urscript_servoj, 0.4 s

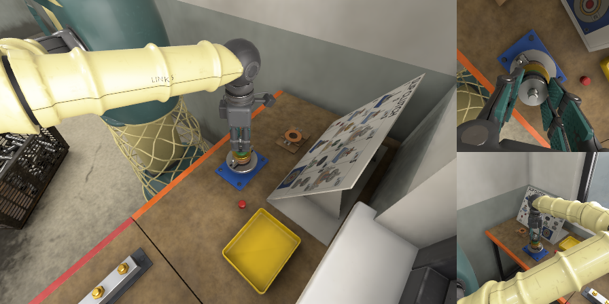R joints 116 28 70 117 -72 -74 -136, 600 22 138, 0 0 -100, 62 -79 0, 36. Torso joints 607. Base. Camera 874 -261 588, -47 40 -79, 71 70 -7
servoj([2.0228, 0.4840, 1.2220, 2.0347, -1.2559, -1.2904, -2.3742])
rq_move(172)
set_torso([0.607])
set_base([0.000, 0.000, 0.0000])

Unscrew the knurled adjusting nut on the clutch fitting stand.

servoj([2.0198, 0.4845, 1.2236, 2.0328, -1.2571, -1.2926, -2.4414])
rq_move(255)
set_base([0.000, 0.000, -0.0001])
